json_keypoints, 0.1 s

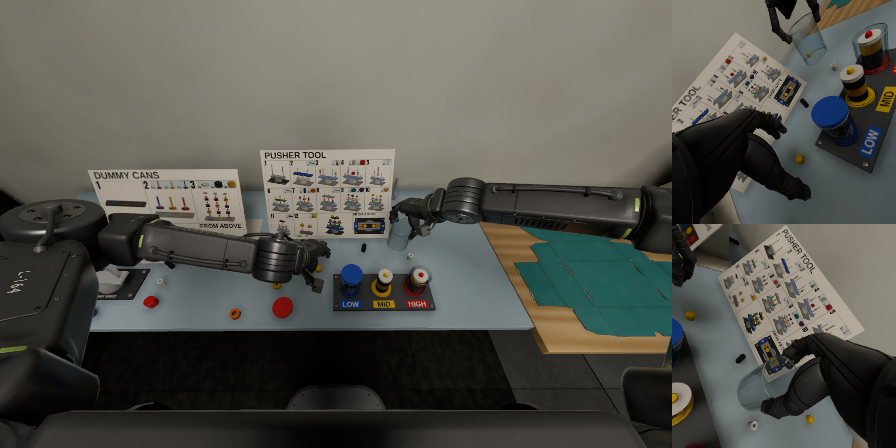R 506 -178 187, 1 0 -100, 87 50 1, 52, tips 13 6 105, 20 70 105, 5 70 105, -9 35 47, -18 35 43. L 412 47 143, 0 -1 -100, -89 45 -1, 73, tips 12 3 105, 20 -82 105, 6 -82 106, -8 -34 55, -18 -33 48. Base. Head 0 50. Camera 131 -1 652, 64 0 -77, 0 -100 0
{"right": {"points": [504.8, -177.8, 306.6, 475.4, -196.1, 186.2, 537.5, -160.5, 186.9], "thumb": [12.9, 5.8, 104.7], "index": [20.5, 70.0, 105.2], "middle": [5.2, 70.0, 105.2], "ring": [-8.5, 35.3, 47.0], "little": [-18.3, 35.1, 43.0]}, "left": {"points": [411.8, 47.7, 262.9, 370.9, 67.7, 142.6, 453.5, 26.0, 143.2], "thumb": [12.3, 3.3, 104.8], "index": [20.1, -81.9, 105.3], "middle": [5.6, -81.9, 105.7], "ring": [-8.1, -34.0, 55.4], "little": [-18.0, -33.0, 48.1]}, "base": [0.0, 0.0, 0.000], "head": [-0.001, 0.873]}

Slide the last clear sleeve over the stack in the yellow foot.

{"right": {"points": [448.5, -150.8, 312.4, 426.2, -168.0, 192.3, 471.5, -133.1, 192.5], "thumb": [13.9, 21.9, 103.7], "index": [19.8, 62.8, 105.4], "middle": [5.2, 62.6, 104.1], "ring": [-8.6, 35.4, 46.7], "little": [-18.0, 35.2, 43.1]}, "left": {"points": [410.0, 110.6, 253.2, 366.5, 125.3, 133.2, 454.1, 96.4, 133.3], "thumb": [12.6, 2.9, 104.8], "index": [20.5, -81.7, 105.3], "middle": [5.7, -82.1, 105.7], "ring": [-8.1, -34.1, 55.6], "little": [-18.0, -33.0, 49.2]}, "base": [-0.1, -0.3, 0.000]}
